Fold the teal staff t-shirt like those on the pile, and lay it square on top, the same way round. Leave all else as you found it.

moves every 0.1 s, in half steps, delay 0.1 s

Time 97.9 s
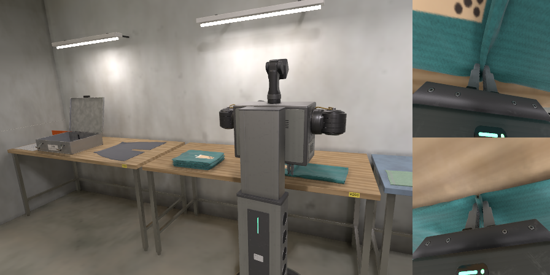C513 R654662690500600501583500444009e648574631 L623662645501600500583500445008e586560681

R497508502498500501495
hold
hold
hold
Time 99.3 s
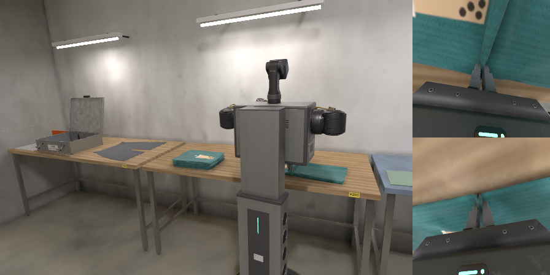C513 R653656690500600500584500446008e653566631 L623655645500600500583500445006e586554681

R502458496 L502458496
R501454495 L502456496
R501454495 L502454496
R501468497 L501470495
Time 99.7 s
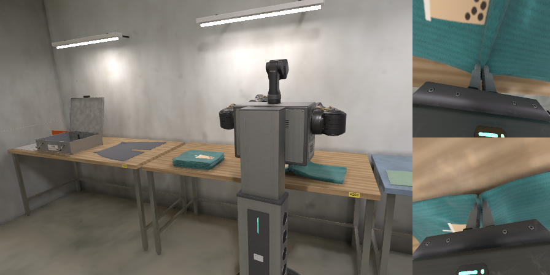C513 R654647690500600500584500446008e658559630 L624647644500600500583500445006e585547681

R501488497
hold
hold
hold
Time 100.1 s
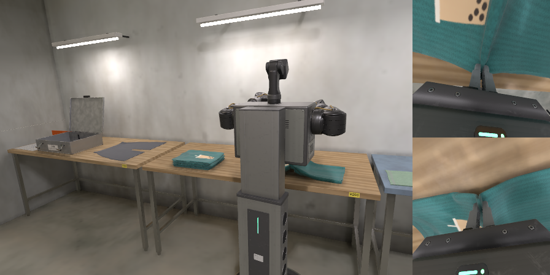C513 R654644689500600499584500445008e658558630 L624644644500600500583500445006e585546681

hold
hold
hold
R503492498502502499500 L502492496500502500500
